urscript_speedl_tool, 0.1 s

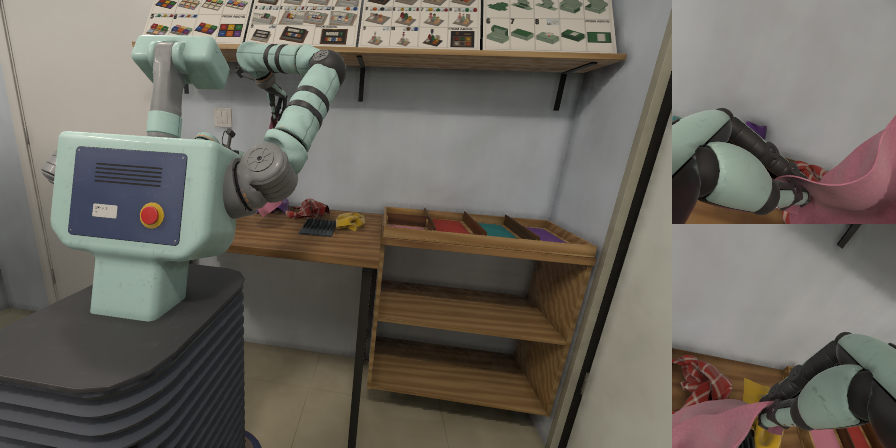R -200 -39 1158, -5 97 24, 70 -14 70, 0, tips 13 34 106, 19 42 105, 4 41 106. L -277 128 1206, 87 41 25, 27 2 -96, 0, tips 13 -33 106, 18 -39 105, 6 -40 105. Base. Camera 1158, 2 27 96, 100 -6 0

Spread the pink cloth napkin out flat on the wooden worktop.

speedl(in_tool([-0.040, -0.033, 0.040, 0.06, -0.07, -0.45]), a=5) # right
rq_move(254) # right
set_thumb([0.000, 0.000, 0.000]) # right
set_index([0.000, 0.000, 0.000]) # right
set_middle([0.000, 0.000, 0.000]) # right
speedl(in_tool([-0.015, 0.025, -0.074, -0.34, -0.43, 0.19]), a=5) # left
rq_move(255) # left
set_thumb([0.000, 0.000, 0.000]) # left
set_index([0.000, 0.000, 0.000]) # left
set_middle([0.000, 0.000, 0.000]) # left
set_base([0.000, 0.000, 0.00])
